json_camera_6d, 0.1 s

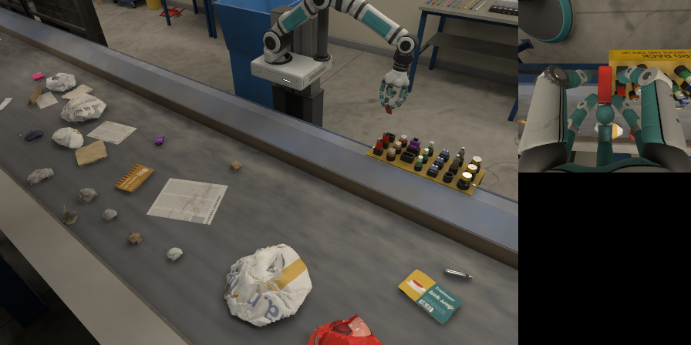R 558 -296 1614, -11 83 54, -9 53 -84, 40, tips 0 -45 147, 42 -14 146, 11 15 150, 13 -17 93, -17 -7 150. Base. Camera 1189, -8 -74 -66
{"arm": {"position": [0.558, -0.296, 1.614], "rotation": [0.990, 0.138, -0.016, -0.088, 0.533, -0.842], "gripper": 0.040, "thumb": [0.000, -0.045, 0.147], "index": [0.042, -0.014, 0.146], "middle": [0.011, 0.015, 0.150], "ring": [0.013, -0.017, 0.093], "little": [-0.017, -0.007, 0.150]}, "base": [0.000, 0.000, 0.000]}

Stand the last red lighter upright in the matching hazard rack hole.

{"arm": {"position": [0.570, -0.298, 1.613], "rotation": [0.992, 0.125, 0.005, -0.062, 0.527, -0.848], "gripper": 0.025, "thumb": [0.000, -0.045, 0.147], "index": [0.042, -0.014, 0.146], "middle": [0.005, 0.009, 0.146], "ring": [0.013, -0.017, 0.094], "little": [-0.010, -0.002, 0.147]}, "base": [0.000, 0.000, 0.000]}
